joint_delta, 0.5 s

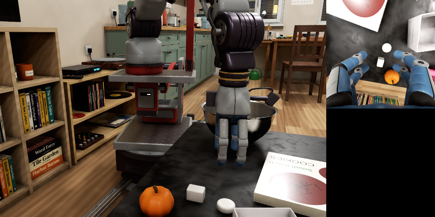R joints -27 55 83 0 43 27, 895 301 578, -1 0 -100, 100 0 -1, 60, tips 19 -38 147, 18 38 147, -18 38 147, -18 -38 147. Torso joints 187. Base. Camera 1446 229 827, -95 -13 -27, -13 99 0

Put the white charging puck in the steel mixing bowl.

R511544455498498489499t500500500i500499500m500499500r500500500 B500500500
